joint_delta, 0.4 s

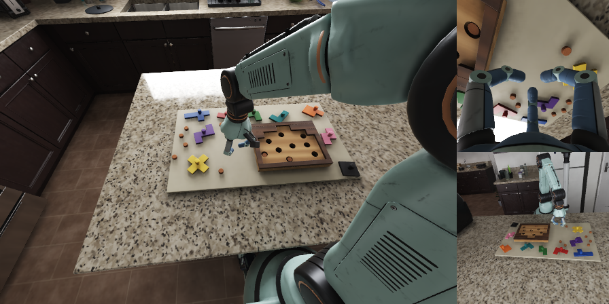R joints -21 5 114 -2 52 -66, 364 145 86, -1 3 -100, 4 100 3, 28, tips 0 -22 132, 19 11 132, -19 11 133. Torso joints 234. Base. Camera 44 202 554, 54 -6 -84, -11 -99 0

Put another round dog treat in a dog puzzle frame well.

R362592381469533649501t500501500i499500500m500500500 B500500500
